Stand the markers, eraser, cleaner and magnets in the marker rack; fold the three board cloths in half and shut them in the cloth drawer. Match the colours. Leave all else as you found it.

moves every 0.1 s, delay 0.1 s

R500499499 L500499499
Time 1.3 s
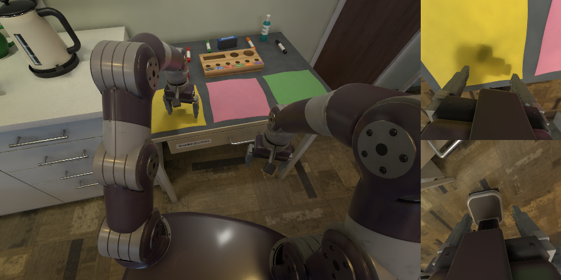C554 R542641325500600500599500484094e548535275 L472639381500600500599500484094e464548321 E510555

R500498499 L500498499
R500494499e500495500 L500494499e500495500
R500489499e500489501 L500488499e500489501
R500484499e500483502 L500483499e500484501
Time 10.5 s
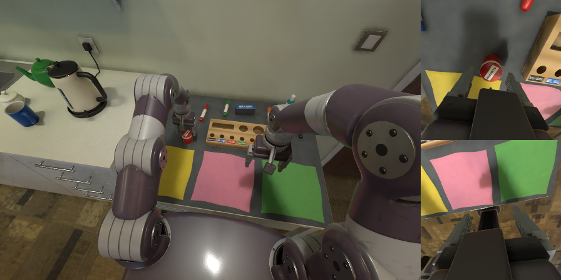C554 R542641325500600500599500484094e548535275 L469688393500600500599500485073e465581343 E510555

L500510499
L500504499
L500500499501500500503
hold
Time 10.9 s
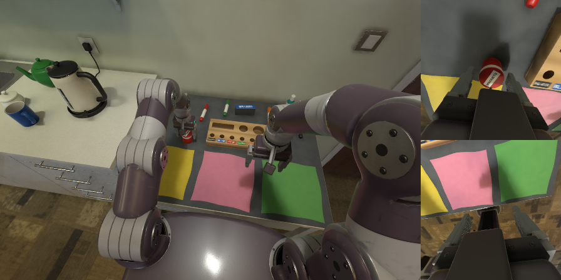C554 R542641325500600500599500484094e548535275 L469693393500600500599500485075e465585345 E510555

L500499499500500500460
L501499499500500500460
L501499500500500500460
L500499499500500500490
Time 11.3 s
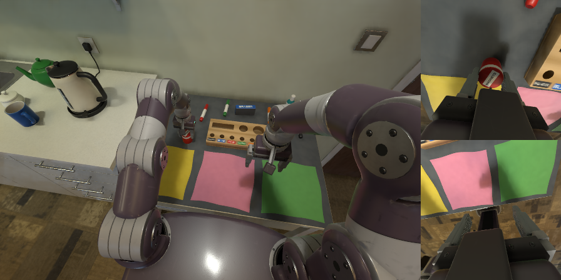C554 R542641325500600500599500484094e548535275 L469692393500600500599500485052e465585345 E510555

L500499499500500500490
L500499499500500500490
hold
hold
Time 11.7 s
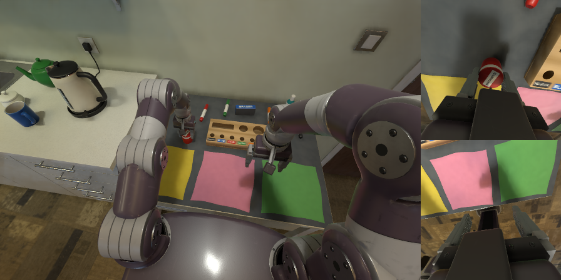C554 R542641325500600500599500484094e548535275 L469692393500600500599500485051e465585345 E510555

hold
hold
hold
hold
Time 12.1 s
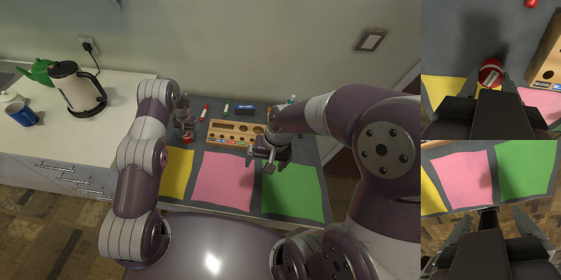C554 R542641325500600500599500484094e548535275 L469692393500600500599500485051e465585345 E510555

L501494498
L501488495
L502478492
L503470489
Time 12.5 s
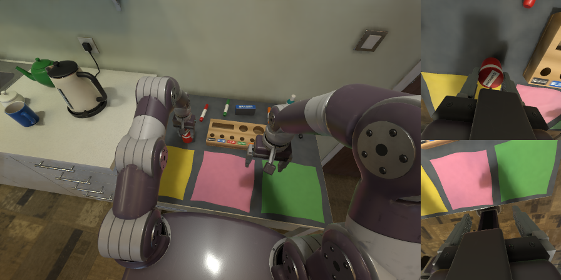C554 R542641325500600500599500484094e548535275 L469689392500600500599500485051e465582344 E510555

L504464487
L504462487
L503464487
L503468489
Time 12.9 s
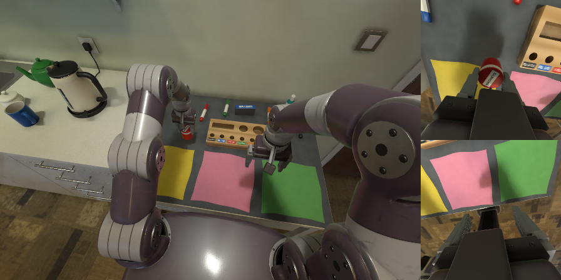C554 R542641325500600500599500484094e548535275 L471675387500600501599500485051e465570338 E510555

L503476491
L502484494
L501492497
L500496499
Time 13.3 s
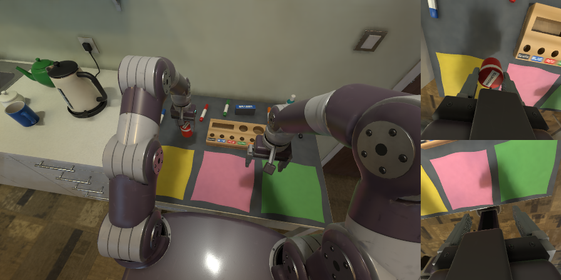C554 R542641325500600500599500484094e548535275 L472666385500600500599500485051e465562333 E510555

hold
hold
B503500500
B512498500
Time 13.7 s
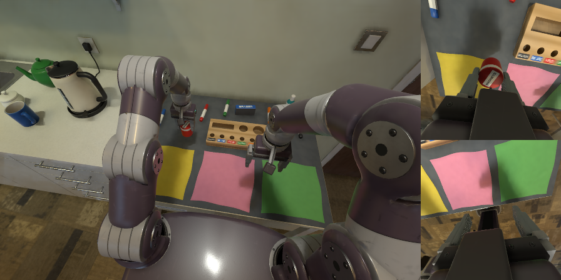C554 R542641325500600500599500484094e548535275 L472666384500600500599500485051e466562333 E510555

B524496500
B536495500
B547494500
B554493500
